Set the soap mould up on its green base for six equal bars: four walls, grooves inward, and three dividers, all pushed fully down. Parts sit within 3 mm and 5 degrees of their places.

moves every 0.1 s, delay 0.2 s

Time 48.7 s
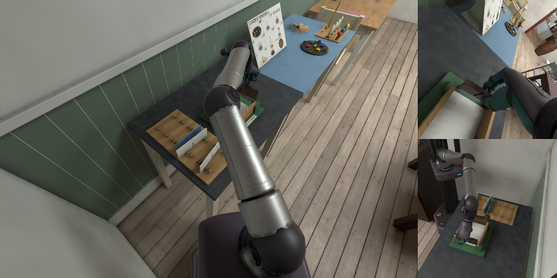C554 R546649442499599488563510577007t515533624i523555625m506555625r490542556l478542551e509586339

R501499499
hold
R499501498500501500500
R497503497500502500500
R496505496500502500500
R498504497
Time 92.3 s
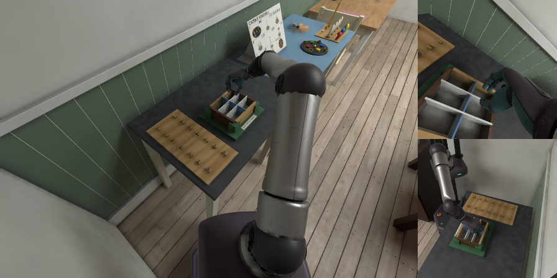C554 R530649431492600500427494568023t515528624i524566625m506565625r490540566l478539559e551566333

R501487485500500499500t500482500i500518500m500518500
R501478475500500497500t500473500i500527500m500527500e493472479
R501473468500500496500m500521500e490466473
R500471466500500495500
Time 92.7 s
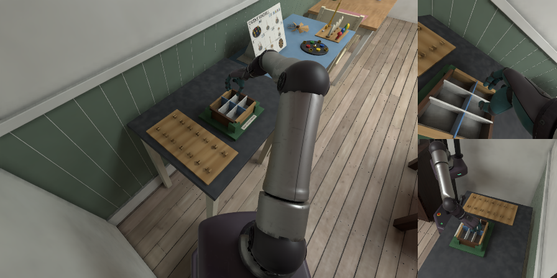C554 R530646428493600500427495568047t515516625i524578626m506578625r490540566l478539559e551563331

R500473468500500496500
R501478474500500496500m500501500
R501484481
R501491489
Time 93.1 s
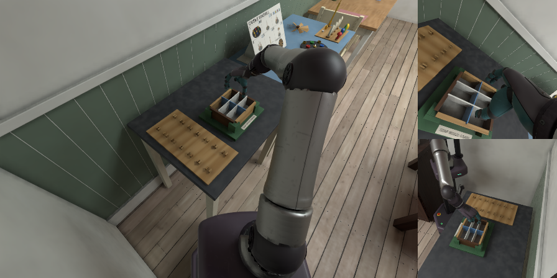C554 R530637417498600501427498568079t515500624i524594626m506594625r490540566l478539559e548551321

hold
hold
hold
R500499499
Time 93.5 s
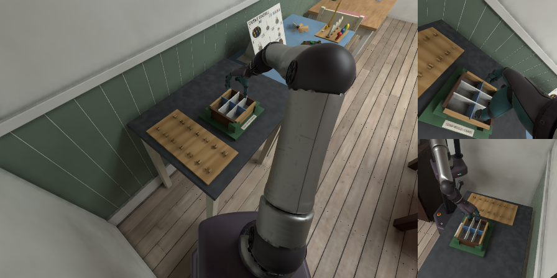C554 R531634414500600500427499568080t515499624i524594626m506594625r490540566l478539559e547547317

hold
hold
hold
hold
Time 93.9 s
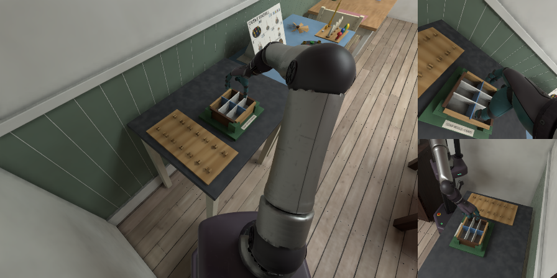C554 R531634414500600500427499568080t515499624i524594626m506594625r490540566l478539559e547547317

hold
hold
hold
hold
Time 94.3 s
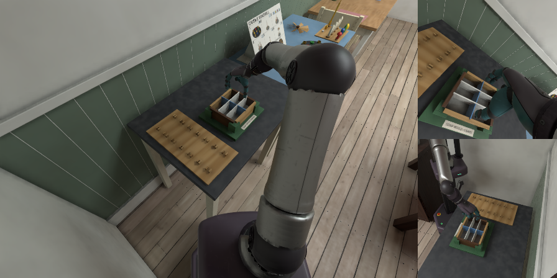C554 R531634414500600500427499568080t515499624i524594626m506594625r490540566l478539559e547547317

done
